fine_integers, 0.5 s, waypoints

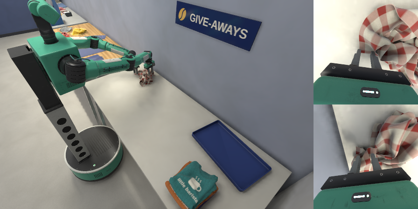R 804 -25 53, 15 -2 -99, -99 -4 -15, 32. L 710 117 25, 11 -1 -99, 13 -99 2, 30. Base. Camera -102 -1144 950, 48 55 -69, 75 -66 0
80420,-2526,5341,-21922,21117,-1821,3237,71050,11732,2545,31146,1976,1658,3008,0,0,0

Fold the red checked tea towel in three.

80511,-2461,3332,-21914,21113,-1819,3237,71089,11729,1354,31149,1979,1659,3008,1,1,-1
